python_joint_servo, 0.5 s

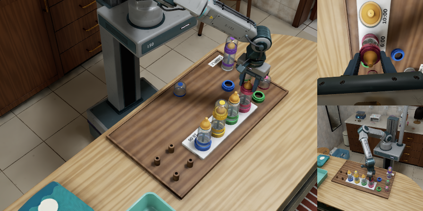R joints -147 -57 -121 96 -55 61 123, 600 51 152, 0 0 -100, -98 -20 0, 44. Torso joints 585. Base. Camera 1181 -906 1260, -49 43 -76, 65 76 1
arm.servo_j([-2.574, -0.994, -2.110, 1.675, -0.966, 1.068, 2.150])
arm.gripper.move(0.044)
torso.move(0.585)
base.move(0.000, 0.000, 0.000)

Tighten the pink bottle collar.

arm.servo_j([-2.564, -1.005, -2.090, 1.676, -0.985, 1.080, 2.207])
arm.gripper.move(0.033)
torso.move(0.583)
